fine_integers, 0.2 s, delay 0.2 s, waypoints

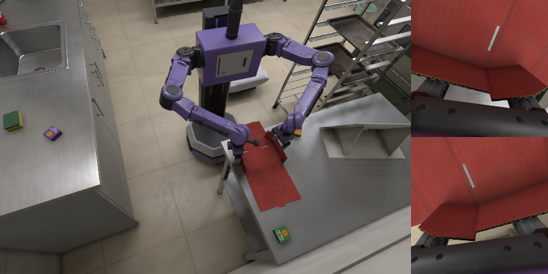R 531 -109 818, -5 10 -99, 97 -21 -7, 89. L 537 119 818, -5 -10 -99, -98 -17 6, 83. Base. Camera 961 -439 1802, -49 18 -85, 29 96 3
53142,-10873,81799,-23604,-18970,-406,8899,53733,11935,81828,23281,-19463,406,8339,0,0,0

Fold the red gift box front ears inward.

53871,-9215,81922,-25932,-14382,828,7294,54408,10295,81968,25729,-14897,-837,7391,-6,0,-11
